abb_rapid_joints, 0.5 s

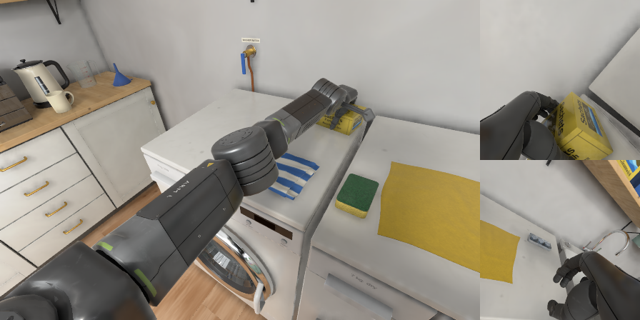R joints 129 66 -83 144 -110 105 -91, 400 -263 185, 27 -9 -96, 90 -33 29, 28, tips 15 25 124, 24 68 125, 6 68 125, -10 40 66, -21 39 59. L joints 94 7 -68 17 49 -29 8, 865 206 42, 45 14 -88, -89 17 -42, 94, tips 15 7 124, 21 -103 125, 4 -100 125, -13 -100 121, -28 -97 106. Torso joints 183. Head 36 32. Camera 149 52 426, 59 50 -63, 58 -81 -10
T_ROB_R: MoveAbsJ [129.2,66.0,-83.2,144.0,-109.7,104.8,-90.6], vmax, fine, tool0;
T_ROB_R: g_MoveTo 27.7;
T_ROB_R: Set_thumb [15.3,25.5,124.0];
T_ROB_R: Set_index [23.5,67.8,125.0];
T_ROB_R: Set_middle [6.3,68.4,125.2];
T_ROB_R: Set_ring [-10.0,40.1,65.8];
T_ROB_R: Set_little [-21.2,38.9,59.3];
T_ROB_L: MoveAbsJ [93.5,6.7,-67.8,17.3,49.1,-29.1,7.8], vmax, fine, tool0;
T_ROB_L: g_MoveTo 94.2;
T_ROB_L: Set_thumb [14.8,7.5,124.4];
T_ROB_L: Set_index [20.6,-103.3,125.0];
T_ROB_L: Set_middle [4.1,-100.1,125.2];
T_ROB_L: Set_ring [-12.5,-99.9,121.4];
T_ROB_L: Set_little [-27.7,-97.3,106.0];
Set_torso [183.4];
Set_head [36.3,31.7];

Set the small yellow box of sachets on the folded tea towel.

T_ROB_R: MoveAbsJ [129.3,66.1,-83.2,144.1,-109.7,104.8,-90.6], vmax, fine, tool0;
T_ROB_R: Set_thumb [15.2,25.6,124.0];
T_ROB_R: Set_middle [6.3,68.3,125.2];
T_ROB_R: Set_ring [-10.1,39.9,65.1];
T_ROB_R: Set_little [-20.9,38.9,59.3];
T_ROB_L: MoveAbsJ [95.5,7.0,-66.9,18.0,49.5,-31.5,6.8], vmax, fine, tool0;
T_ROB_L: g_MoveTo 75.4;
T_ROB_L: Set_thumb [14.5,-13.1,127.9];
T_ROB_L: Set_index [20.6,-93.7,127.5];
T_ROB_L: Set_middle [4.1,-92.6,125.8];
T_ROB_L: Set_ring [-12.5,-95.5,122.3];
T_ROB_L: Set_little [-27.7,-96.3,106.0];
Set_head [36.2,31.7];
